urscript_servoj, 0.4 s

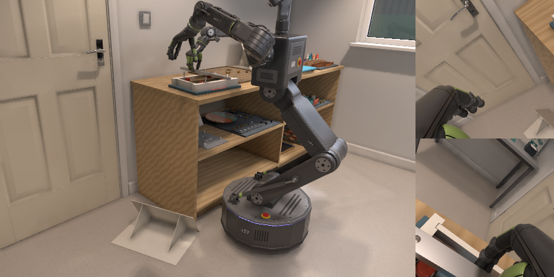R joints 102 19 -97 85 109 -52 -13, 491 64 941, 0 0 -100, 25 97 0, 19, tips 15 29 124, 23 63 125, 10 63 125, -9 40 59, -20 38 54. L joints 67 121 -38 125 110 -72 15, 283 432 1057, 0 0 -100, -100 0 0, 96, tips 15 12 123, 21 -106 124, 4 -106 125, -13 -107 122, -28 -104 102. Torso joints 322. Base. Camera -586 1580 1254, 50 -78 -37, -83 -55 3
servoj([1.7779, 0.3267, -1.6857, 1.4877, 1.9040, -0.9023, -0.2182]) # right
rq_move(204) # right
set_thumb([0.015, 0.029, 0.124]) # right
set_index([0.023, 0.063, 0.125]) # right
set_middle([0.010, 0.063, 0.125]) # right
set_ring([-0.009, 0.040, 0.059]) # right
set_little([-0.020, 0.038, 0.054]) # right
servoj([1.1630, 2.1081, -0.6591, 2.1891, 1.9156, -1.2555, 0.2553]) # left
rq_move(0) # left
set_thumb([0.015, 0.012, 0.123]) # left
set_index([0.021, -0.106, 0.124]) # left
set_middle([0.004, -0.106, 0.125]) # left
set_ring([-0.013, -0.107, 0.122]) # left
set_little([-0.028, -0.104, 0.102]) # left
set_torso([0.322])
set_base([0.000, 0.000, 0.0000])

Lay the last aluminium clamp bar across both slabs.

servoj([1.7746, 0.3278, -1.6958, 1.4924, 1.8933, -0.8921, -0.1847]) # right
rq_move(242) # right
set_thumb([0.020, 0.070, 0.103]) # right
set_index([0.020, 0.041, 0.116]) # right
set_middle([0.005, 0.043, 0.115]) # right
set_ring([-0.010, 0.040, 0.058]) # right
set_little([-0.020, 0.038, 0.055]) # right
set_base([0.000, 0.000, 0.0001])
